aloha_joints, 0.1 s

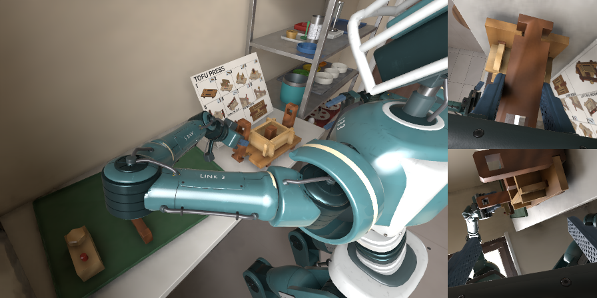R joints 132 118 -136 118 -40 68 -172, 317 -302 961, 27 91 -32, -6 -31 -95, 110. L joints 101 58 -111 118 -53 35 130, 411 79 954, 7 -77 -63, 100 8 1, 43. Torso joints 349. Base. Camera -54 525 1448, 59 -48 -64, -61 -79 3
[1.767, 1.004, -1.942, 2.054, -0.925, 0.605, 2.277, 0.39, 2.295, 2.058, -2.376, 2.054, -0.702, 1.186, -3.005, 1.00, 0.349, 0.000, 0.000, 0.000]

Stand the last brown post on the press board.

[1.743, 0.941, -1.977, 2.043, -0.959, 0.525, 2.304, 0.30, 2.295, 2.059, -2.372, 2.056, -0.702, 1.187, -3.003, 1.00, 0.348, 0.000, 0.000, 0.000]
